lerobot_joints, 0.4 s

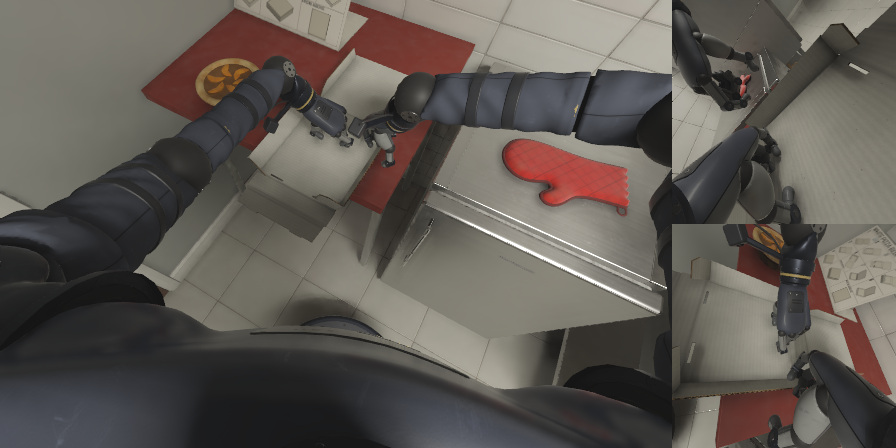R joints 83 18 -110 86 66 -49 44, 540 -4 935, -16 -15 -98, 79 58 -22, 33, tips 16 12 115, 16 77 107, 6 44 74, -10 40 66, -21 39 59. L joints 49 15 -43 43 80 -72 -102, 621 117 860, 21 -6 -97, 23 97 -1, 29, tips 16 -17 107, 16 -77 107, 6 -44 74, -10 -40 66, -22 -39 59. Torso joints 811. Base. Head 11 66. Camera 103 11 1499, 40 8 -91, 18 -98 0
{"right_j1.pos": 83.4, "right_j2.pos": 18.0, "right_j3.pos": -110.3, "right_j4.pos": 86.1, "right_j5.pos": 65.6, "right_j6.pos": -49.1, "right_j7.pos": 43.5, "right_grip.pos": 34, "right_thumb_x.pos": 16.0, "right_thumb_y.pos": 12.3, "right_thumb_z.pos": 115.1, "right_index_x.pos": 16.0, "right_index_y.pos": 76.8, "right_index_z.pos": 107.3, "right_middle_x.pos": 6.1, "right_middle_y.pos": 43.8, "right_middle_z.pos": 74.0, "right_ring_x.pos": -9.6, "right_ring_y.pos": 40.2, "right_ring_z.pos": 65.8, "right_little_x.pos": -21.4, "right_little_y.pos": 39.2, "right_little_z.pos": 59.4, "left_j1.pos": 49.3, "left_j2.pos": 14.9, "left_j3.pos": -42.8, "left_j4.pos": 43.4, "left_j5.pos": 79.9, "left_j6.pos": -71.5, "left_j7.pos": -101.6, "left_grip.pos": 30, "left_thumb_x.pos": 16.0, "left_thumb_y.pos": -16.6, "left_thumb_z.pos": 106.6, "left_index_x.pos": 16.1, "left_index_y.pos": -76.6, "left_index_z.pos": 107.2, "left_middle_x.pos": 6.1, "left_middle_y.pos": -44.0, "left_middle_z.pos": 74.0, "left_ring_x.pos": -9.8, "left_ring_y.pos": -39.9, "left_ring_z.pos": 65.9, "left_little_x.pos": -21.6, "left_little_y.pos": -39.2, "left_little_z.pos": 59.4, "t1.pos": 810.7, "forward.pos": 0.0, "left.pos": 0.0, "turn_left.pos": 0.0, "pan.pos": 10.6, "tilt.pos": 65.9}

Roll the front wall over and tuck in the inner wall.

{"right_j1.pos": 80.5, "right_j2.pos": 14.9, "right_j3.pos": -110.0, "right_j4.pos": 70.4, "right_j5.pos": 82.5, "right_j6.pos": -39.2, "right_j7.pos": -0.6, "right_grip.pos": 27, "right_thumb_x.pos": 15.9, "right_thumb_y.pos": 18.9, "right_thumb_z.pos": 107.2, "right_index_x.pos": 16.8, "right_index_y.pos": 73.9, "right_index_z.pos": 107.1, "right_middle_x.pos": 6.1, "right_middle_y.pos": 43.9, "right_middle_z.pos": 73.2, "right_ring_x.pos": -9.7, "right_ring_y.pos": 40.3, "right_ring_z.pos": 65.5, "right_little_x.pos": -21.0, "right_little_y.pos": 39.3, "right_little_z.pos": 59.1, "left_j1.pos": 49.2, "left_j2.pos": 13.5, "left_j3.pos": -43.2, "left_j4.pos": 39.6, "left_j5.pos": 79.5, "left_j6.pos": -70.5, "left_j7.pos": -103.5, "left_grip.pos": 40, "left_thumb_x.pos": 18.9, "left_thumb_y.pos": -13.0, "left_thumb_z.pos": 106.7, "left_index_x.pos": 14.1, "left_index_y.pos": -89.9, "left_index_z.pos": 112.2, "left_middle_x.pos": 6.1, "left_middle_y.pos": -44.0, "left_middle_z.pos": 74.0, "left_ring_x.pos": -9.8, "left_ring_y.pos": -39.9, "left_ring_z.pos": 66.6, "left_little_x.pos": -21.4, "left_little_y.pos": -39.3, "left_little_z.pos": 59.3, "t1.pos": 807.6, "forward.pos": 0.0, "left.pos": 0.0, "turn_left.pos": 0.0, "pan.pos": 10.6, "tilt.pos": 65.9}
